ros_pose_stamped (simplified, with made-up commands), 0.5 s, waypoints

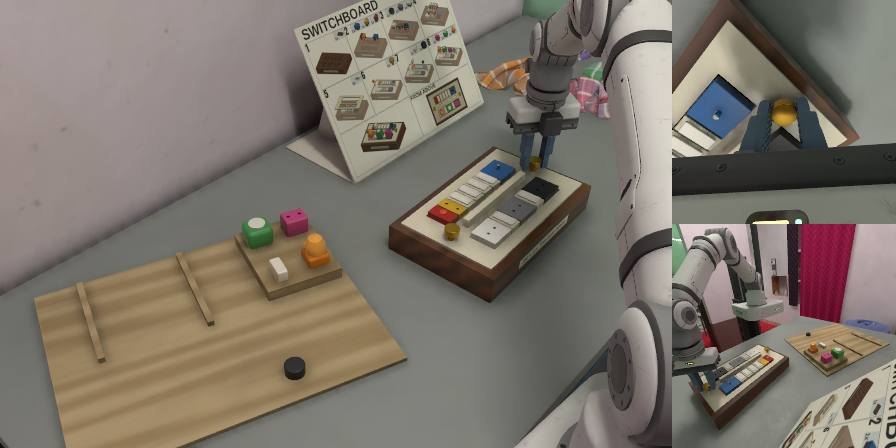R 539 -504 75, 0 0 -100, -53 -85 0, 24. Base. Camera -36 465 788, 59 -51 -62, -66 -75 -1
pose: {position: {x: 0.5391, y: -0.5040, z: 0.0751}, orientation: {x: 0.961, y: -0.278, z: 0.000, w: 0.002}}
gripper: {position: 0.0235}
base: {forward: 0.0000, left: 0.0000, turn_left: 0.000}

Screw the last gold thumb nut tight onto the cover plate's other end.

pose: {position: {x: 0.5390, y: -0.5032, z: 0.0758}, orientation: {x: 0.992, y: 0.123, z: 0.001, w: 0.002}}
gripper: {position: 0.0385}
